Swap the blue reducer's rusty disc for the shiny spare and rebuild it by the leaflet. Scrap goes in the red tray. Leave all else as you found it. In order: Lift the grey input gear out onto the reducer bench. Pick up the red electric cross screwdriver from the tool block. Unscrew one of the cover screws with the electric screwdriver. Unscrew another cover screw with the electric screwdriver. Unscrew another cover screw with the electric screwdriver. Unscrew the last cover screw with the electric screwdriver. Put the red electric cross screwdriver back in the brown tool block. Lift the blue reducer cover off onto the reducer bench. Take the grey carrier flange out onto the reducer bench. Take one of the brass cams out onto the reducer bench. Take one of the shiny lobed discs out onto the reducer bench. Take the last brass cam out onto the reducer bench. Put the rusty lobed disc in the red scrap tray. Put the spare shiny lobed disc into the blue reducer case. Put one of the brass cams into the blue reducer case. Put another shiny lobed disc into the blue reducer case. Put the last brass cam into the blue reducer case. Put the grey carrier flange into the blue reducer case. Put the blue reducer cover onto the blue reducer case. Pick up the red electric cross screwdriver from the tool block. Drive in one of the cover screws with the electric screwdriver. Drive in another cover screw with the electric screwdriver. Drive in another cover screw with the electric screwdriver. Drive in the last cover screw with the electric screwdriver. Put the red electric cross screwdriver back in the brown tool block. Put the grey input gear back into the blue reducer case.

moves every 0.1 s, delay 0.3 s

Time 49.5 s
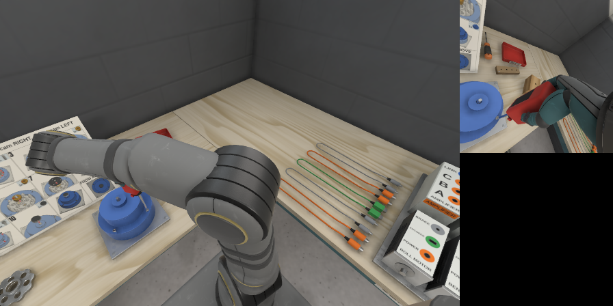C545 R433605336500600498525502597035t514515604i520563605m506563605e501546283

R500500501
R500503500t504536487
R499507500501500500500
R499509500
R499509501
R500508501
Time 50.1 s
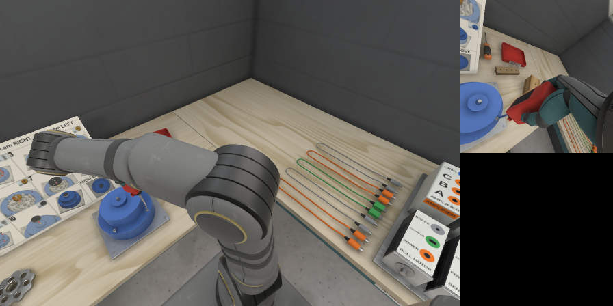C545 R433605336500600499525501597035t514515604i520563605m506563605e501546283

R500507501
R501507501
R500507501
R500507501499500500500
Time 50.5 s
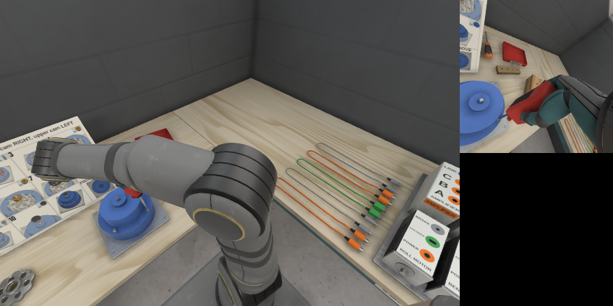C545 R432608336500600500525500597035t516515604i520563605m506563605e500546284

hold
hold
hold
hold
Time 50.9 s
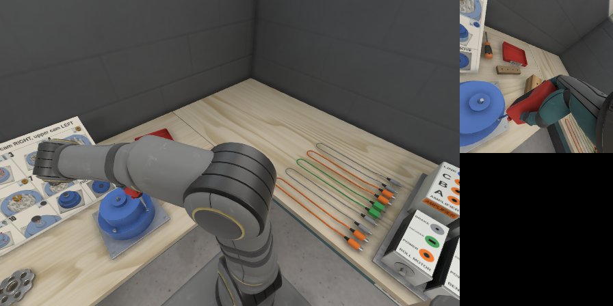C545 R432609336500600500525500597035t516515604i520563605m506562604e500546284

Rt501536487
hold
hold
hold
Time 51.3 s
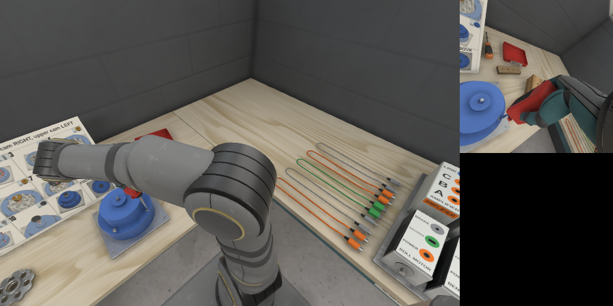C545 R432608336500600500525501597035t516515604i519563605m506562604e500546284

R501507501
hold
hold
hold
